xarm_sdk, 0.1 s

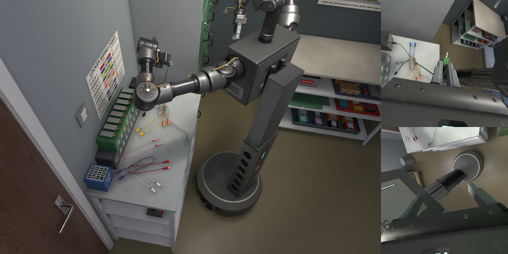R 317 -140 480, -34 44 -83, 59 -59 -55, 110. L 396 315 461, 8 -69 -72, -86 -41 30, 11. Base. Camera -506 1050 1348, 44 -46 -77, -68 -73 5
right.set_servo_cartesian([316.9, -140.0, 479.8, -146.5, -3.0, 42.9])
right.set_gripper_position(850)
left.set_servo_cartesian([396.0, 314.9, 461.1, 157.1, -38.8, -49.4])
left.set_gripper_position(83)
base.move(0.0, 0.0, 0.0)

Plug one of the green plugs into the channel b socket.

right.set_servo_cartesian([317.0, -140.5, 479.8, -146.5, -3.1, 42.9])
left.set_servo_cartesian([397.8, 309.6, 496.6, 154.1, -39.6, -47.0])
left.set_gripper_position(0)
base.move(-0.1, 0.0, 0.0)
